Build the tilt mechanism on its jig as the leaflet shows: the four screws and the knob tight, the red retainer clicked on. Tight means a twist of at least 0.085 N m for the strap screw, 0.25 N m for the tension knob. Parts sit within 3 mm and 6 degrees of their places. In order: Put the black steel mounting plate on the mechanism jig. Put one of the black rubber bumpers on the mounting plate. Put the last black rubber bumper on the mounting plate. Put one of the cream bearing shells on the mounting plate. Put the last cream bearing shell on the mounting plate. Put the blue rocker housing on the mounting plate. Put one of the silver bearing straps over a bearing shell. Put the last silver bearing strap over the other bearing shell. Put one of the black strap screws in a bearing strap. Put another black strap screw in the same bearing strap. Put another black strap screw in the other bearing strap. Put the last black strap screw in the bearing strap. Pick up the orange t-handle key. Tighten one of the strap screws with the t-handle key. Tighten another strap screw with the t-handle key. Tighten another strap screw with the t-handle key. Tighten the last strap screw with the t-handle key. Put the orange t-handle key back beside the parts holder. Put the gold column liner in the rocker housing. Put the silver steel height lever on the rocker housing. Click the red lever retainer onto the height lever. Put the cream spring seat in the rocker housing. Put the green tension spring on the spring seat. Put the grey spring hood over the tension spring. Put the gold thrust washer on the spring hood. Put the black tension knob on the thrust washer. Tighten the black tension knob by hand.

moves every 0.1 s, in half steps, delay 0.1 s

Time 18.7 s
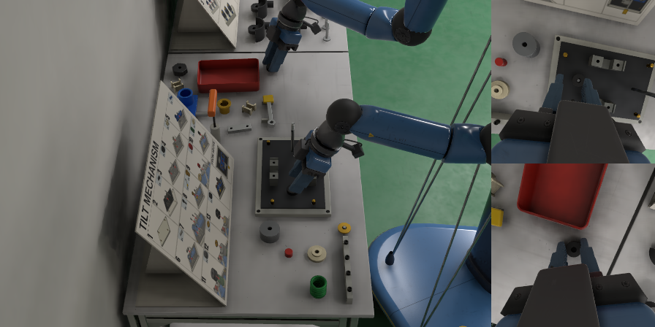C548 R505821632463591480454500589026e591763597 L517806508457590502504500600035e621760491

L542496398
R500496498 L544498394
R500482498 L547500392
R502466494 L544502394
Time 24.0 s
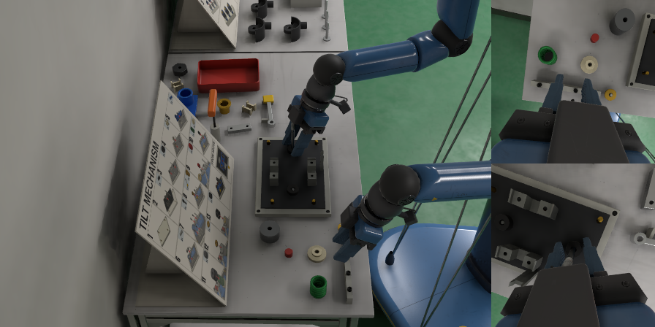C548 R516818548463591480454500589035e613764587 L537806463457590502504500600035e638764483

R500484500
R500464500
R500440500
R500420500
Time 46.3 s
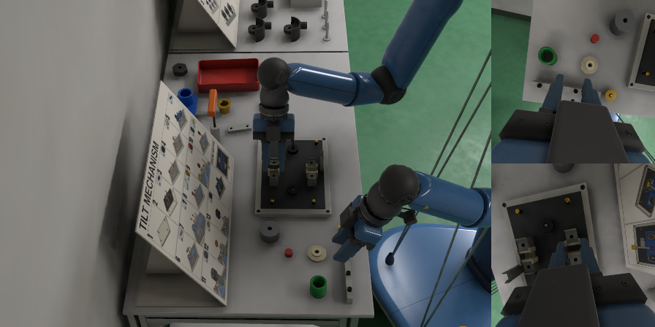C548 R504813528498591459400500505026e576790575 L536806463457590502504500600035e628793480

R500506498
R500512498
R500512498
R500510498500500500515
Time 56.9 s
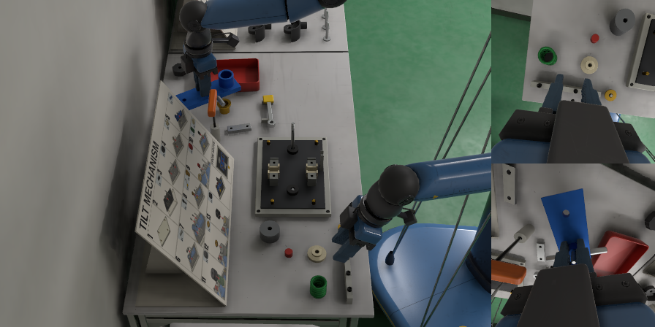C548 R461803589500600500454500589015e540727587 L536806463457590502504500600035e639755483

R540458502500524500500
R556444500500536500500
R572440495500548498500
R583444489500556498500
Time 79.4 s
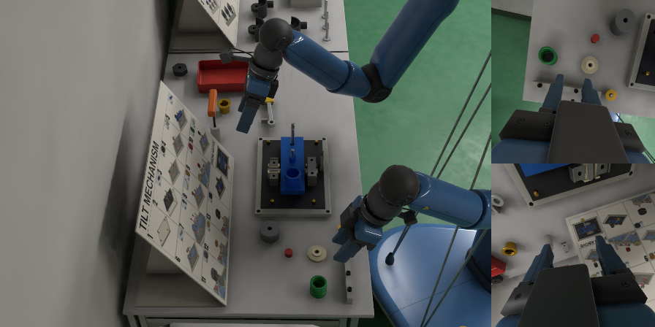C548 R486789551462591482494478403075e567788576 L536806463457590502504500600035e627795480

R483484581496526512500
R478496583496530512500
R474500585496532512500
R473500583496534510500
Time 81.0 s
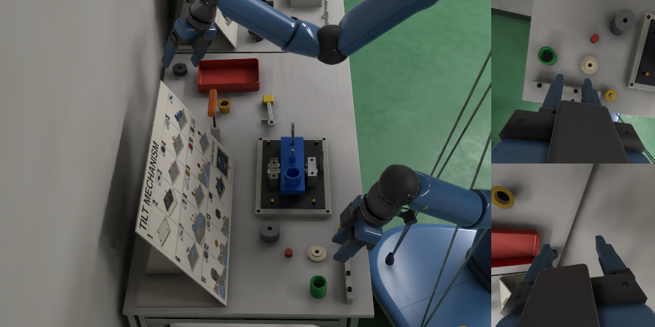C548 R444788594461592497416464459075e539767590 L536806463457590502504500600035e627795480

R482512411477530477500
R494522410479530475500
R506536412481528473500
R516548415483526473500
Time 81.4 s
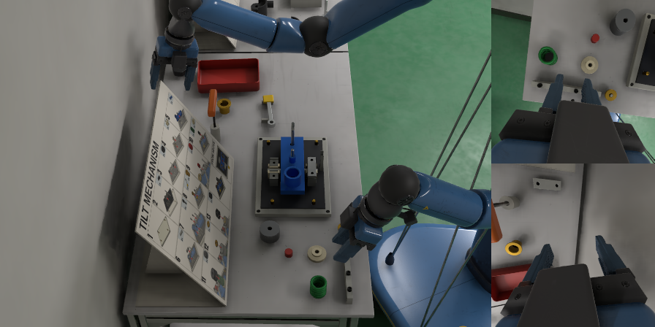C548 R441791577476597490405475482075e532759585 L536806463457590502504500600035e627795480

R523554419489522476500
R527554427493520478500
R524554443495516480500
R520554461497510484500
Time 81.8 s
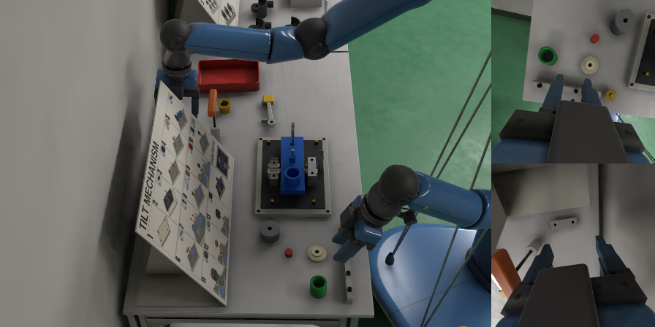C548 R447805559494599485400495501075e530754577 L536806463457590502504500600035e627795480

R513552479498504490500
R506544490500502494500
R502532498
R500520500
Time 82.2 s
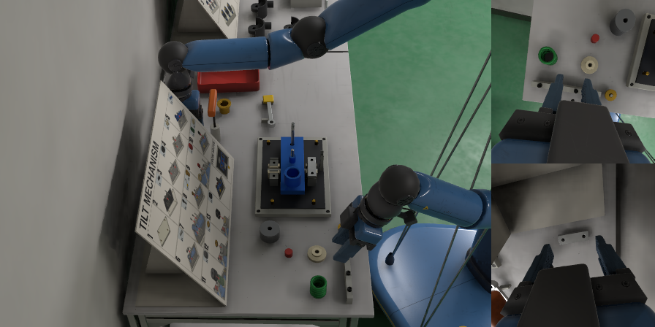C548 R449815556500599485400500504075e528752575 L536806463457590502504500600035e627795480

hold
hold
hold
hold
R500508498
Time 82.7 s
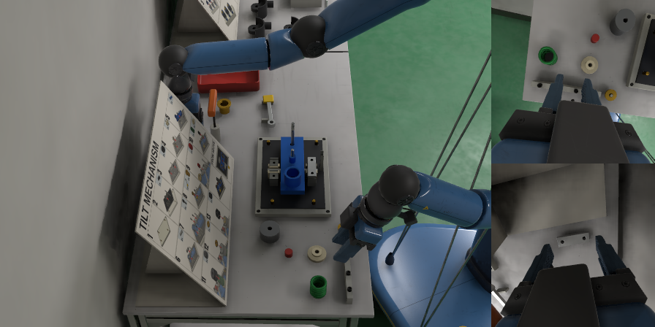C548 R449816556499599485400500504075e528752575 L536806463457590502504500600035e627795480

R500516498
R500518498
R500518500
R500514500
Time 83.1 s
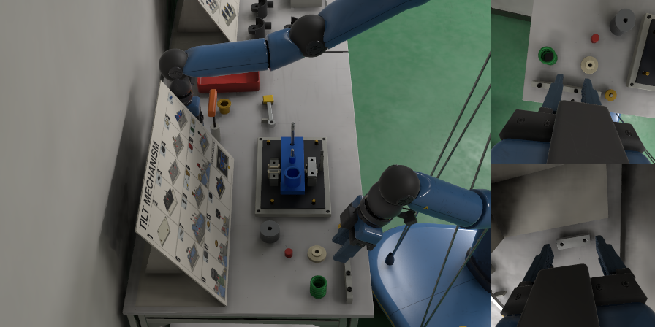C548 R449819556500599485400500504075e528751575 L536806463457590502504500600035e627795480

R500510500500500500475e498502498
R500506500
hold
hold
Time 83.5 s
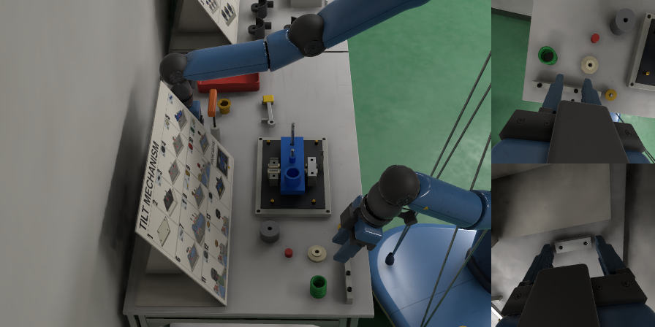C548 R449822555500599485400500504070e527750575 L536806463457590502504500600035e626795480

hold
hold
R500496500
R500484502
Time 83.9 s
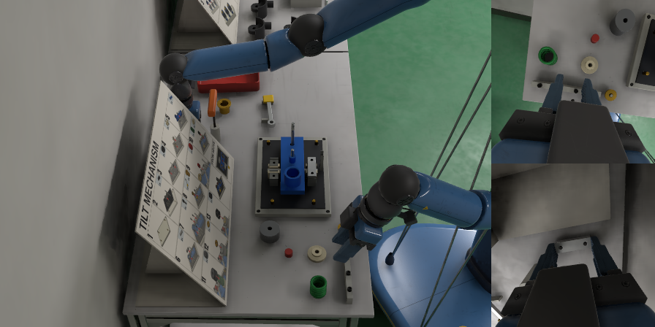C548 R449822555500599485400500504060e527750575 L536806463457590502504500600035e626795480

R498466506500502500500
R487444523500506500500
R476430545500512500500
R471444575500522500500
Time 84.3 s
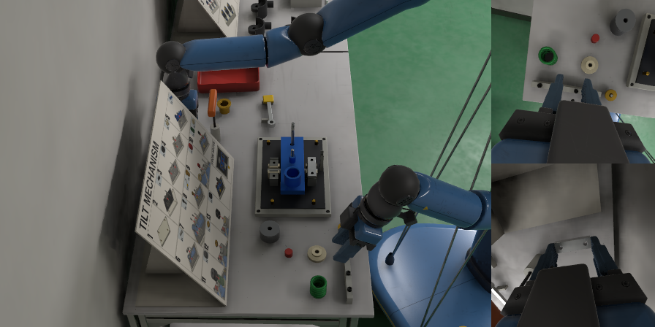C548 R446813559499599485400500507060e527751576 L536806463457590502504500600035e627795480

R476470597500528500500
R502488596500530500500
R531496583500532500500
R553502568500530500500
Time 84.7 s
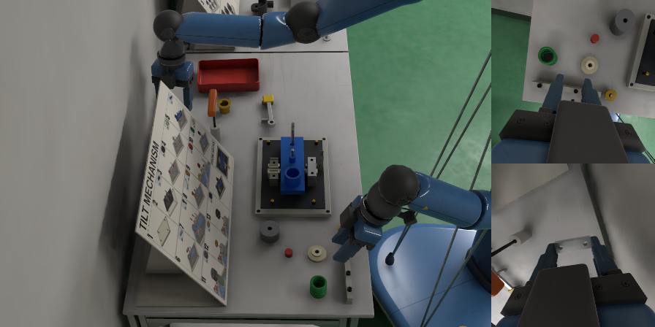C548 R446807581495599485405500532060e528754587 L536806463457590502504500600035e627795480

R574500553500526500500
R581500537502522500500
R563500521500516498500
R538500510500510498500
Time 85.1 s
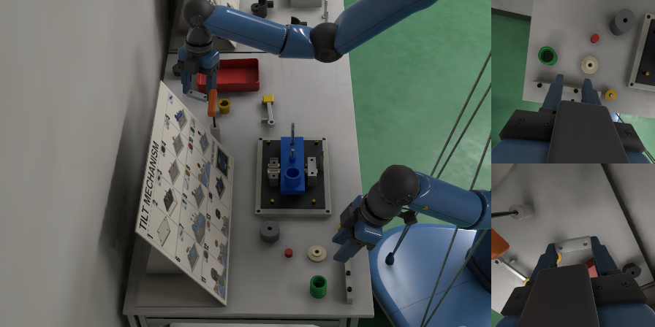C548 R459807590492599487411499546060e539768591 L536806463457590502504500600035e626795480

R516500503
hold
hold
hold
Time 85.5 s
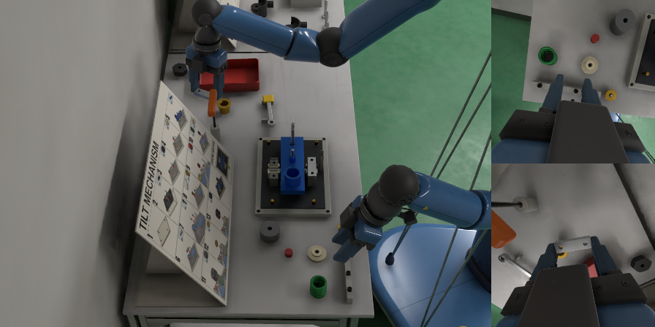C548 R463807591493599487413500549060e543772591 L536806463457590502504500600035e627795480

R502500500
hold
R500500500e502490500 Le506490502
Re504482500 L500502500e510482502
Re504480500 Le512478504
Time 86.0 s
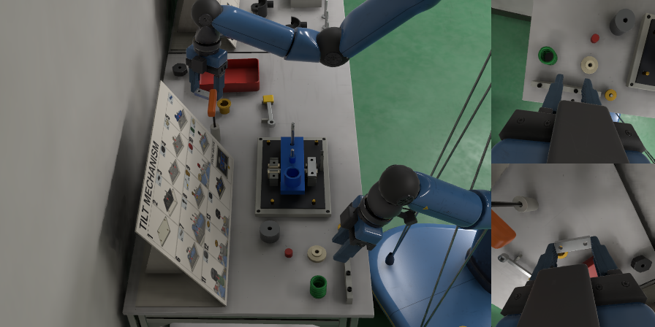C548 R463807591493599487413500549060e543772591 L536806463457590502504500600035e627795480

Re506480500 Le514476505
Re506474500 Le516472505
Re506470500 Le516468505
Re506468500 Le516464505
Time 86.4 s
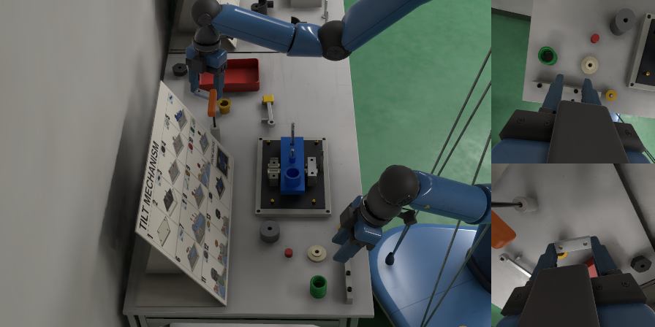C548 R463807590493599487413500549060e545765591 L536806463457590502504500600035e631787481

Re506466500 Le516462505
Re506464500 Le516462505
Re504464500 Le514462505
Re504464500 Le512462504
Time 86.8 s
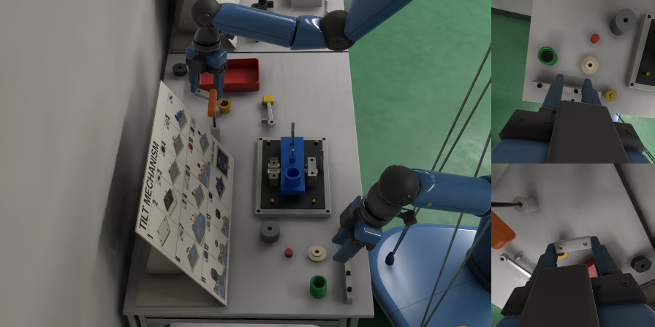C548 R462807590493599487413500549060e546759591 L536806463457590502504500600035e633781482

Re504462500 Le512462503
Re502464500 Le510464502
Re500468500 L502498500e508468502
Re500472500 L502498500e506472502
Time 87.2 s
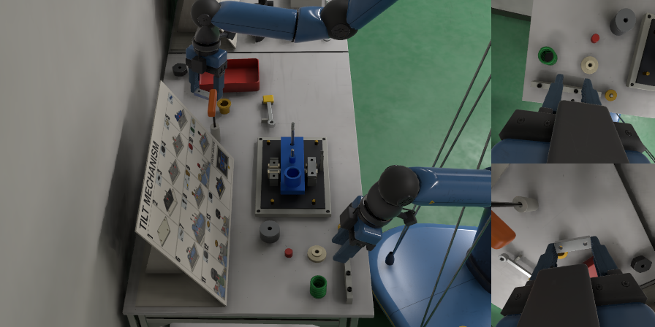C548 R463807590493599487413500549060e546751591 L536806463457590502504500600035e636772482

Re500476500 Le504476502
R500496500 L500498500
Re500488500 Le502488500
hold
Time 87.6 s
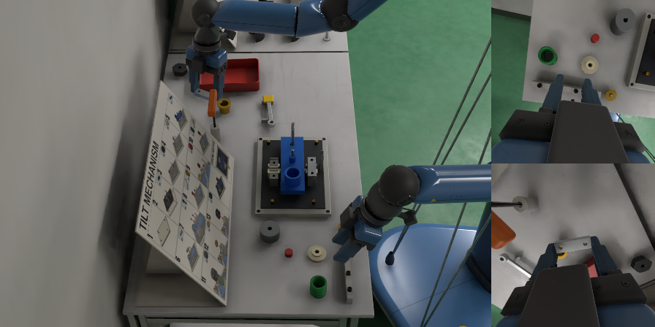C548 R463807590493599487413500549060e546746591 L536806463457590502504500600035e637768483

hold
hold
hold
hold
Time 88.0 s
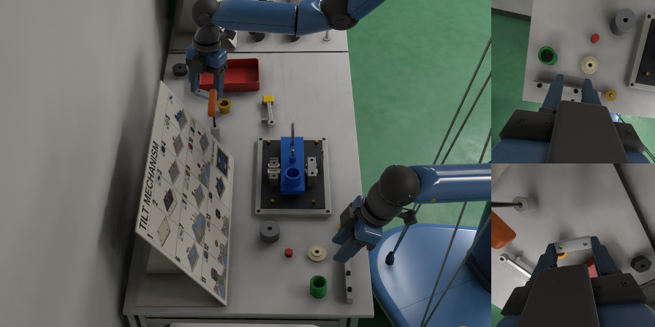C548 R463807590493599487413500549060e546744591 L536806463457590502504500600035e637767483

R516490495500504500500
R537484486500512500500
R565488471500522500500 L502498500
R588494456500530500500
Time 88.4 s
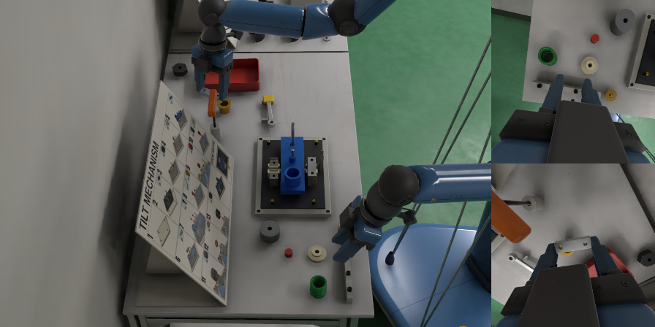C548 R470805587491599488418499557060e555752589 L536806463457590502504500600035e637767483

R599498440498540498500
R599500428498550498500
R592502418500554498500
R580500407500556498500
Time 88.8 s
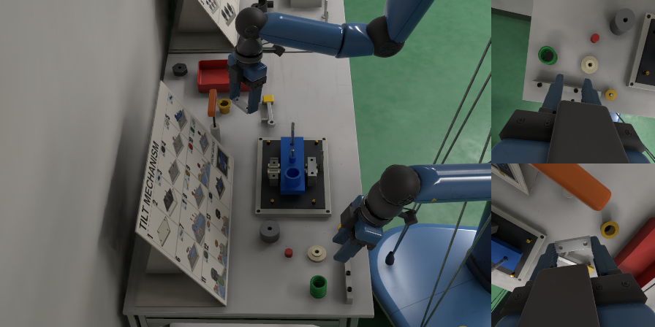C548 R492805572487599492443499582060e577762583 L537806463457590502504500600035e637767483

R564500397498556498500
R553500388498556500500
R537500383500552500500
R527500383500546500500
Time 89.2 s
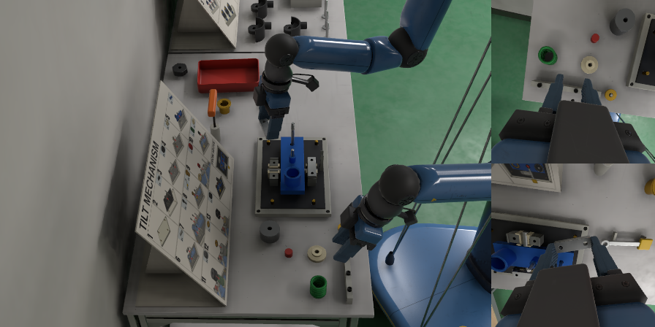C548 R504805548485599498482499598060e585764577 L536806463457590502504500600035e637767483

R514502395498536500500
R506508416498526500500
R500516448498516500500
R501522476
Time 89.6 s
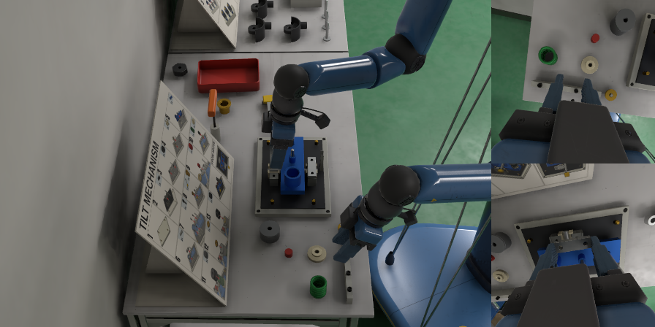C548 R506806531485599501503499600060e582763571 L536806463457590502504500600035e637767483

R500516494498502500500
R502508500
hold
hold
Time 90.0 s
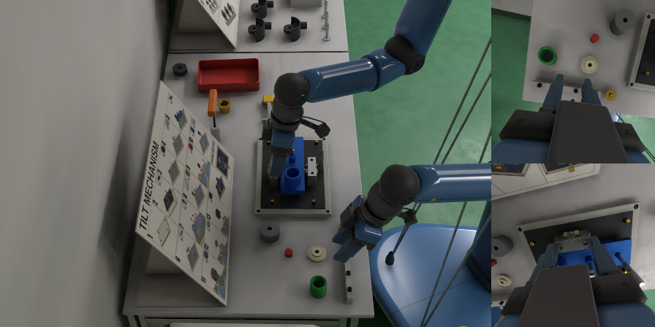C548 R506810529485599500505500600060e582763570 L536806463457590502504500600035e637767483

hold
R498500498
R498504498
R500506500502500502500
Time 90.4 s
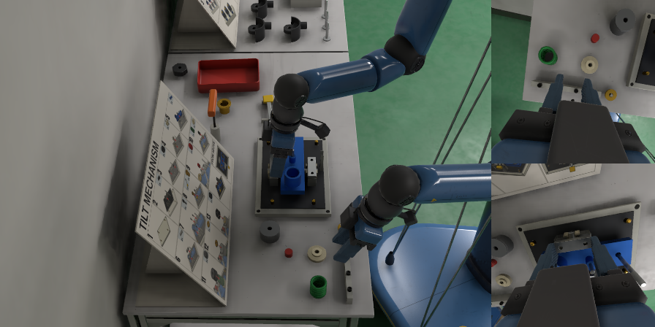C548 R506810529485599500504500600060e582763570 L536806463457590502504500600035e637767483

R500508500
R502510500
R502508500
R500504500
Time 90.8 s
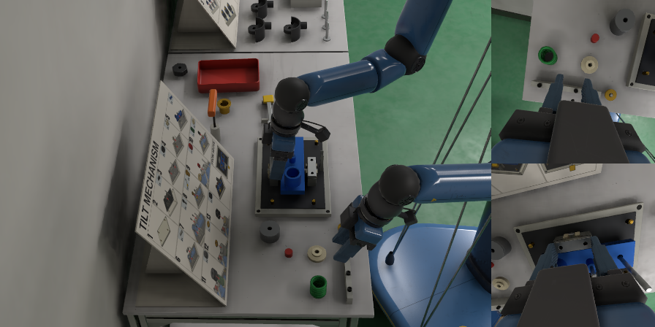C548 R506812529484599501504499600060e582763570 L536806463457590502504500600035e637767483

hold
hold
R500500500500500500514
R500500500500500500508
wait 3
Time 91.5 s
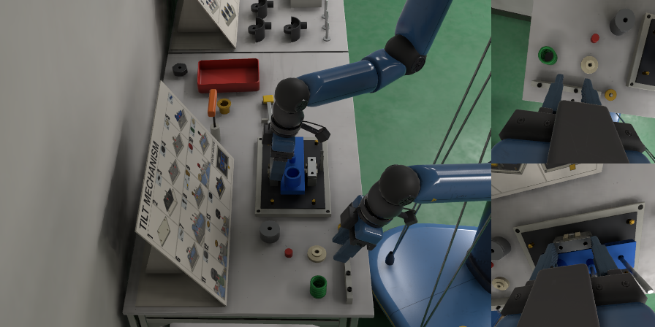C548 R506812529484599501504500600068e582763570 L536806463457590502504500600035e637767483

R500500500
R500490500
R500472500
R498450500500496500500
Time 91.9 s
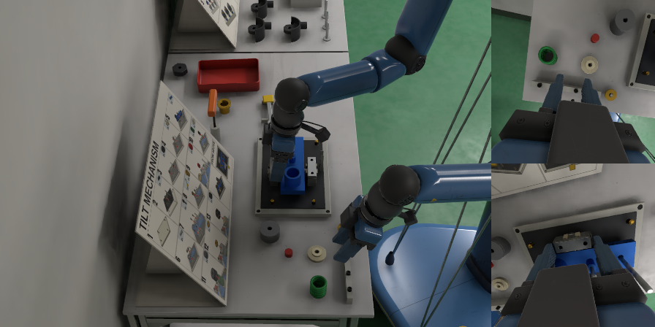C548 R506811529484599501504500600068e582763570 L536806463457590502504500600035e637767483

R494434500500492498500
R480442499500478496500
R462468500500456496500
R456490500502450494500
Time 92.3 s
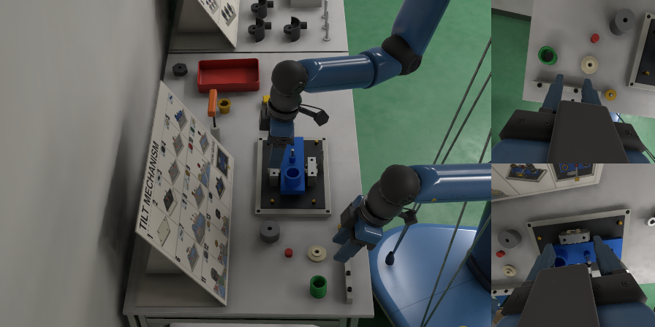C548 R502799528486599499491500600068e576760568 L537806463457590502504500600035e637767483

R464498500502460496500
R478500501500476498500
hold
R500498500
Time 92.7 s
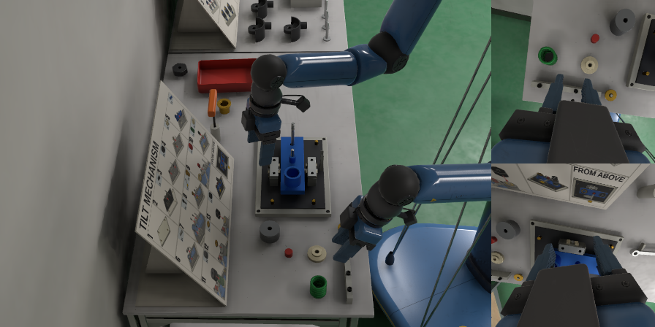C548 R495798529489599496466500594068e571758567 L536806463457590502504500600035e637767483

hold
R500498500500500500500
B499498500
B495491500
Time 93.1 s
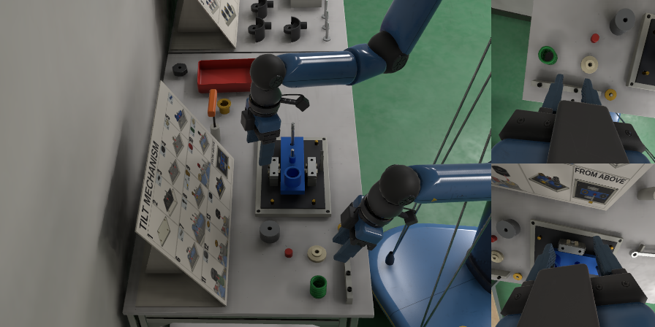C548 R496798528489599496465500594068e571758567 L537806463457590502504500600035e637767483

B490481501
B486472501
B483466501
B481462501
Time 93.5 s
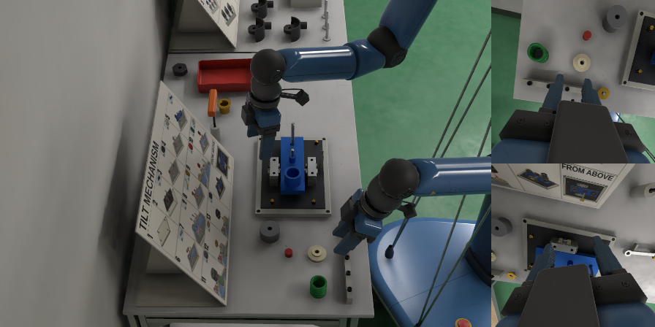C548 R496798538489599497465499594068e572758579 L537806472457590502504499600035e639767496

L500498504 B481460501
B482462501
B483467501
B486473501
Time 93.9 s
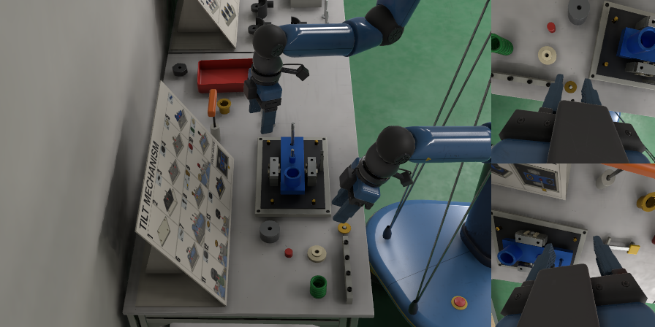C548 R497798556489599496465500594068e572758594 L538805490457590501503500600035e639767510

B491481501
B496491500
hold
hold
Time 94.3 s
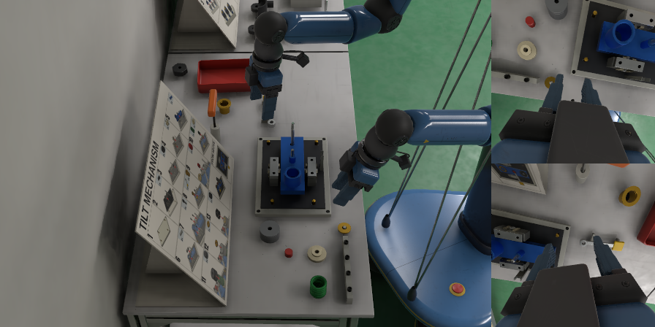C548 R498798566489599496465500594068e573758603 L539805500457590501503500600035e640767520

hold
hold
hold
R494482506500490500472 L502498500500490498487
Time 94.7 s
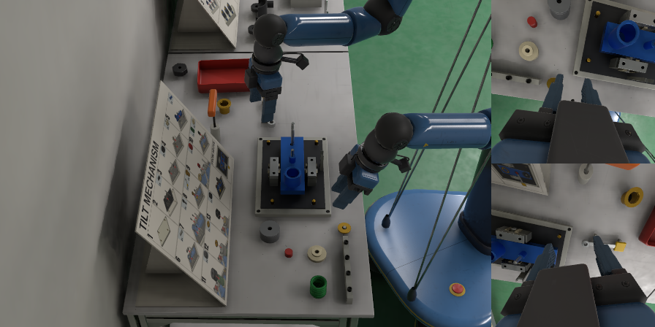C548 R498798564489599496465500594068e573758603 L539806499457590502503500600035e640767520

R482464501500476498500 L502498490500476494500
R464440498502456496500 L501500478501454486500
R448428498504436494500 L501502470505434480500
R432440497506426494500 L504500460509422478500
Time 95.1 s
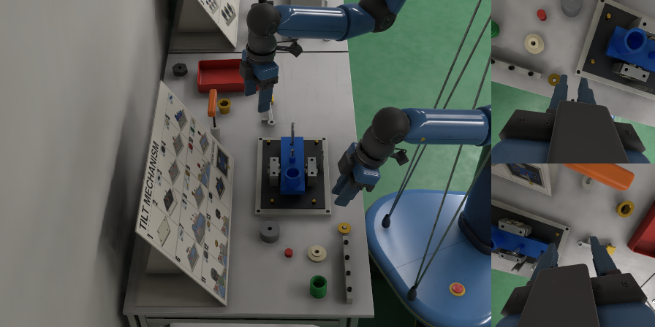C548 R494790565491599495448500585051e567755602 L540806497463593494483500599022e638766519

R422462501506422494500 L506500452511416478500
R422480503506420496500 L506500448513414481500
R430492503506422498500 L506498446517412483500
R448500500506434498500 L508498452521414487500
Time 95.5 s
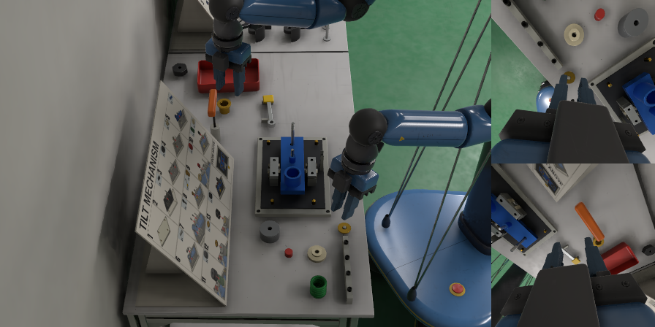C548 R477781565498600497409500541040e550741597 L541806487485598485428499570022e625763516

R464504498504452500500 L508500460520418491500
R482512499502472502500 L505510470518434493500
R494518500 L503518480514454497500
R498512502500498502500 L502522492508474498500
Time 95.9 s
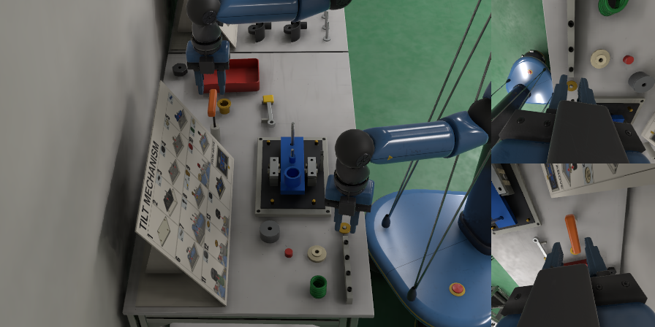C548 R469783565500600500400500504040e542733595 L542808477500600498401500513022e615759508

L502522498502490500500
R500500500500500500500 L500514500
hold
L500500500
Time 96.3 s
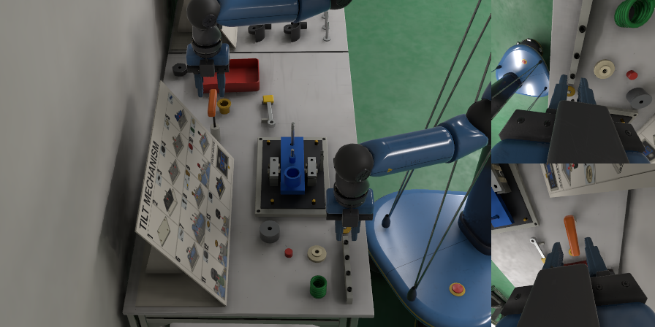C548 R468784565500600500400500503040e542732595 L542811476500600500400500504022e615759508

R502498500
hold
hold
L502506498
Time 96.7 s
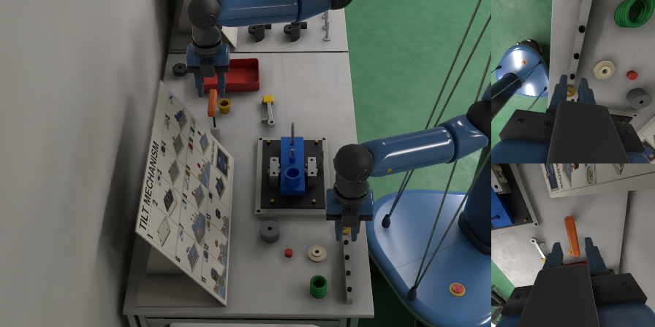C548 R468784565500600500400500503040e542733595 L542811476500600500400500505022e615759508

L502516496
R500500500 L500520498
L500518500
L500514500500498502500
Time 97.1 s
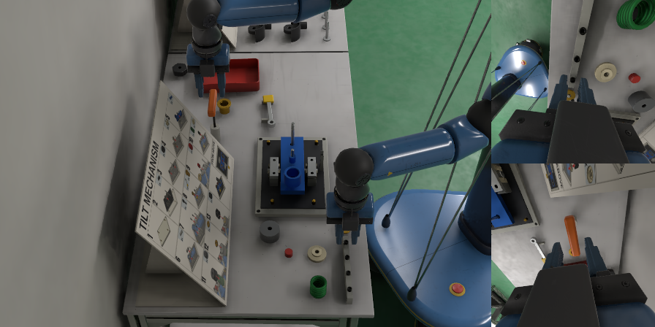C548 R469784565500600500400500503040e542733595 L542814476500600500400500505022e615759508

L502512500500498500478
L502506500500500500500
hold
hold
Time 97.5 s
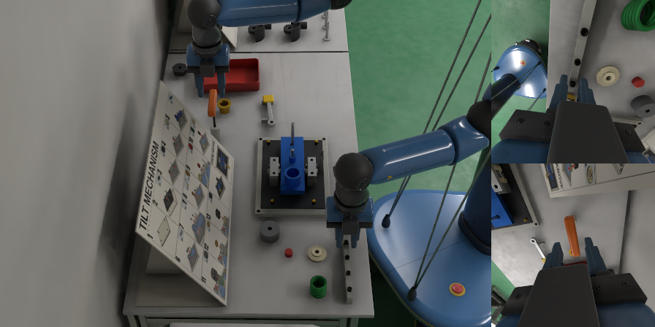C548 R468784565500600500400500503040e542733595 L542817476500600500400500504015e616759508

hold
hold
L500498500
L500492500
L500482500
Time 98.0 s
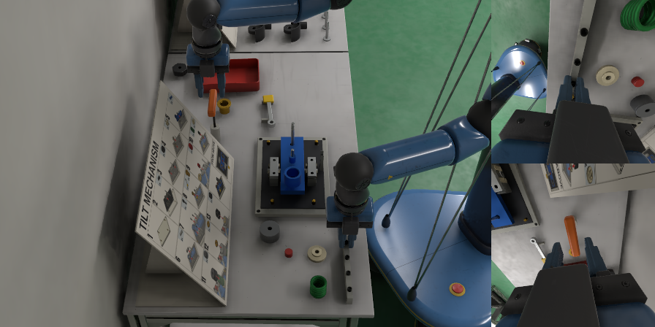C548 R468784565500600500400500503040e542733595 L542816476500600500400500504009e616759508

L500470500
L498456504500498500500
L487432519500488500500
L470416537500472500500
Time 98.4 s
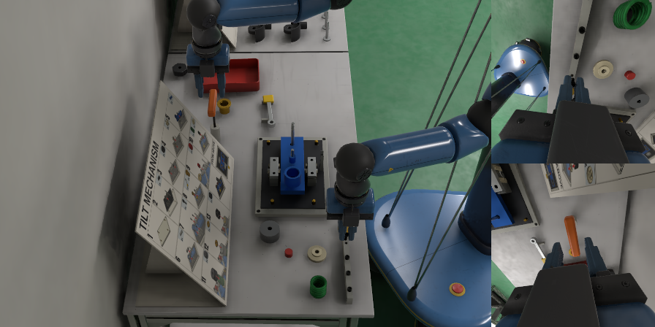C548 R468784565500600500400500503040e542733595 L542809477499600500400499502009e616759508

L449428564502450498500
L430452589502430498500
L420476599500418500500
L418492601500410502500
